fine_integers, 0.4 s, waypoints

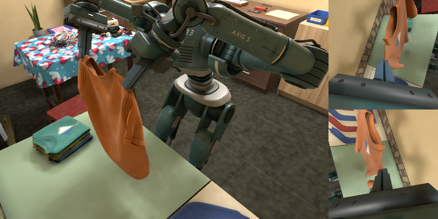R 497 14 450, 46 40 -79, 88 -10 46, 3. L 495 236 453, 46 -40 -79, -88 -11 -46, 3. Base. Camera 747 640 738, -53 -59 -61, -75 67 -1
49700,1397,45037,20721,20734,10005,259,49548,23578,45254,-20780,20705,-9913,267,0,0,0

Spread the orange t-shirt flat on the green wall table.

55086,759,44752,19998,20024,10789,553,54949,22899,44902,-20107,20005,-10720,516,-19,-1,0
